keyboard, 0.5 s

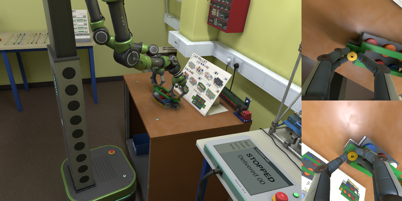R 196 737 1326, -3 100 1, -97 -4 22, 14, tips 0 -17 145, 12 15 147, -12 14 146. L 74 737 1492, -3 100 3, 73 4 -68, 17, tips 0 20 145, 12 -13 147, -12 -15 146. Base. Camera 826, 2 50 86, 100 -4 0

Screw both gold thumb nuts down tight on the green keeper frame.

R> a1 s1 e64 x14 thumb 0 2 -1 index 0 -1 -1 middle 0 -1 -1 L> w1 e64 x17 thumb 0 -12 -6 index 0 11 -5 middle 0 10 -5
